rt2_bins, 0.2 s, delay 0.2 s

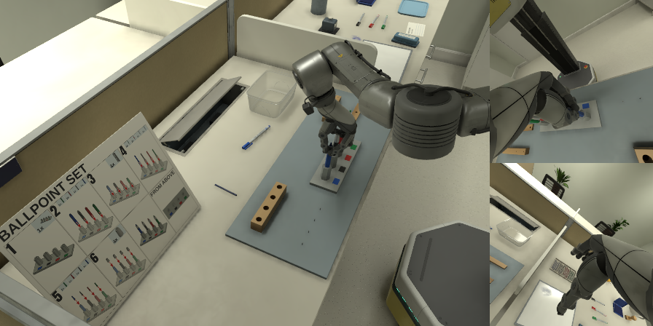R 604 -319 417, 0 0 -100, 100 0 0, 104, tips 9 -10 133, 25 112 135, 7 113 135, -11 113 131. L 571 283 128, 14 6 -99, 93 35 15, 1, tips 17 -41 133, 24 -53 133, 7 -63 136, -11 -44 67. Base. Camera 394 1125 865, 33 -65 -69, -89 -46 1

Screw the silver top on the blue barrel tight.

0 128 128 128 128 128 128 0 128 128 128 128 128 128 128 128 128 128 128 128 129 129 128 126 127 80 255 128 128 128 128 128 128 128 128 128 128 127 126 128 128 128
